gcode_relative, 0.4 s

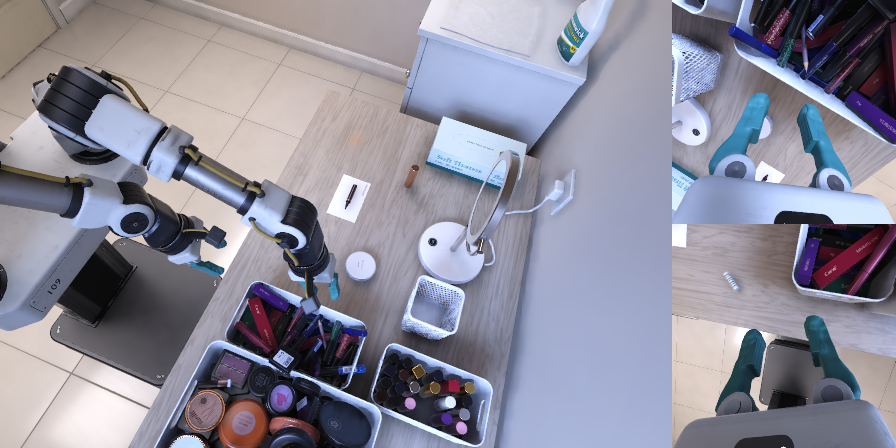R 411 40 944, 44 19 -87, 40 -92 0, 38. L 614 60 923, 34 -11 -93, -93 -20 -32, 28. Camera 675 -181 1640, -11 47 -88, 93 36 7

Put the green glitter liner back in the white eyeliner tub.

T1 G91 G1 X0.0 Y0.1 Z0.0
T2 G91 G1 X-34.6 Y23.7 Z26.1 A-1.4 B-3.1 C6.1 S38.6
